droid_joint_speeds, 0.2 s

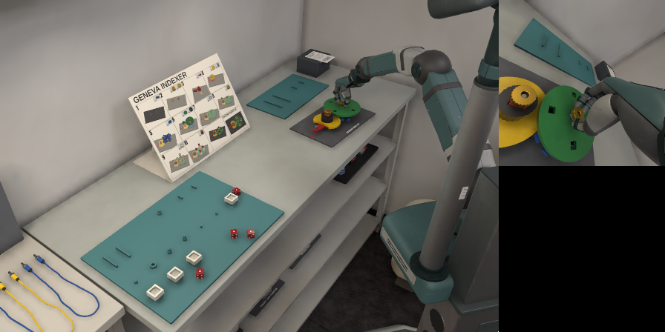R joints -3 49 71 19 -9, 791 45 67, 9 -9 -99, 98 17 7, 18, tips 12 29 124, 25 62 125, 6 62 124. Torso joints 592. Base. Camera -691 740 960, 78 -17 -60, -22 -98 -1

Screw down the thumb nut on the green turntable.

[0.01, 0.01, -0.01, 0.02, 0.32, 0.96, 0.005, 0.004, -0.003, 0.000, 0.000, 0.000, 0.002, -0.005, -0.002, 0.000, 0.000, 0.000, 0.00]
